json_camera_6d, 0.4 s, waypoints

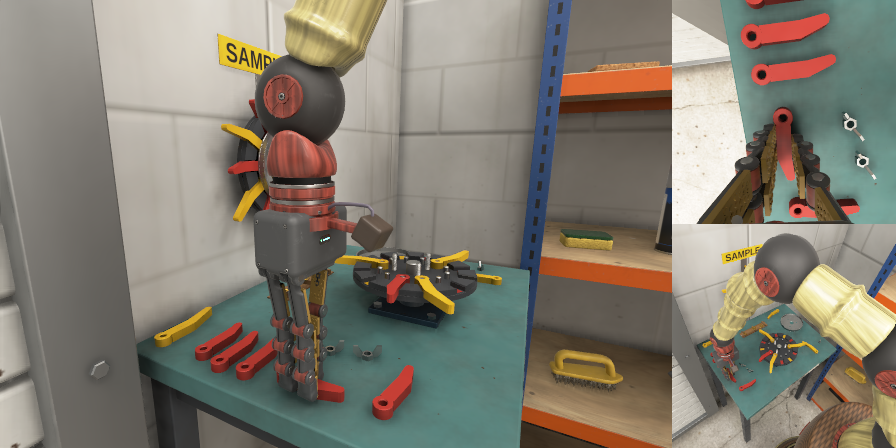R -33 158 391, 0 98 21, 55 -18 82, 16. Base. Camera 260, 0 -98 -21
{"arm": {"position": [-0.033, 0.158, 0.391], "rotation": [-0.838, -0.115, 0.534, 0.546, -0.177, 0.819], "gripper": 0.016}, "base": [0.000, 0.000, 0.000]}

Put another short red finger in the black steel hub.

{"arm": {"position": [0.056, 0.068, 0.434], "rotation": [-0.712, -0.144, 0.688, 0.703, -0.150, 0.695], "gripper": 0.010}, "base": [0.000, 0.000, 0.000]}
